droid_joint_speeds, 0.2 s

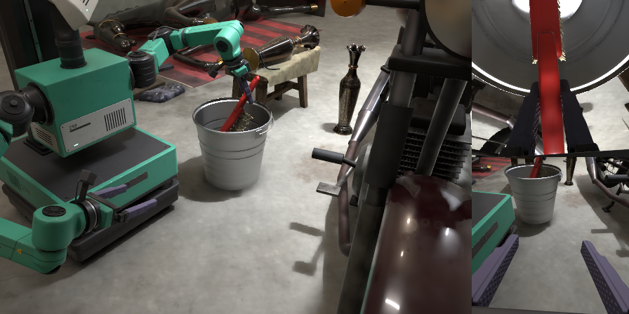R joints 48 65 -57 89 -35 78 -89, 411 -108 321, -17 93 -33, 99 15 -7, 80. L joints 91 128 -75 117 -100 92 -127, 252 508 307, 15 33 -93, -91 42 0, 22. Torso joints 35. Camera 1084 -552 921, -54 65 -54, 76 64 0

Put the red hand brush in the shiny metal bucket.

[0.01, 0.00, 0.00, 0.00, 0.00, 0.00, 0.01, 0.00, -0.13, 0.12, -0.68, 0.13, -0.29, -0.71, 0.18, 1.00, -0.005]
